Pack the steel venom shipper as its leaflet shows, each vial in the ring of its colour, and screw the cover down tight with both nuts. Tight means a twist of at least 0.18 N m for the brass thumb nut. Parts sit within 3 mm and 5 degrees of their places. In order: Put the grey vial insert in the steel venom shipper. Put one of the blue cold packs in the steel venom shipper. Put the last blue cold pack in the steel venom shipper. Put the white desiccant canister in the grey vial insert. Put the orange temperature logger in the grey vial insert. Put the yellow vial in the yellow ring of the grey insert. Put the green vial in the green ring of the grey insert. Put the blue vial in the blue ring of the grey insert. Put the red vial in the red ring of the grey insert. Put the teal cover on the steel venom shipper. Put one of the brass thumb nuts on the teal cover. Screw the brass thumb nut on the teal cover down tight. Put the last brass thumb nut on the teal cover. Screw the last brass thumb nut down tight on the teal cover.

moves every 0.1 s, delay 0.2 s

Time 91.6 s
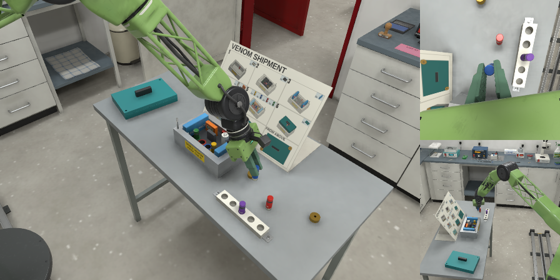C543 R533682409538590479452500412016e429541419

hold
hold
hold
R498498502500501500500
R495494506500502500500
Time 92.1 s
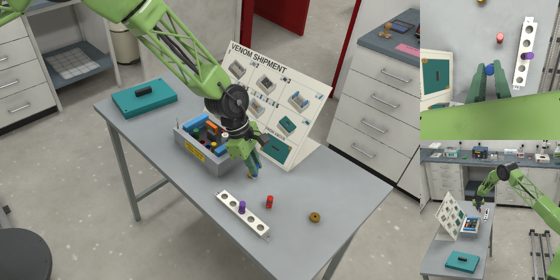C543 R533681409538590479452500412016e429541419

R486486516500504500500
R476481526500507500500
R468480535500509500500
R464483540500510500500
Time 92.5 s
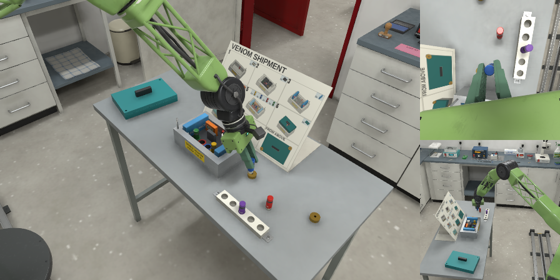C543 R529678413538590477448500415016e427538422

R463489542500511501500
R462494542500511501500
R462501542500511501500
R463508541500510500500
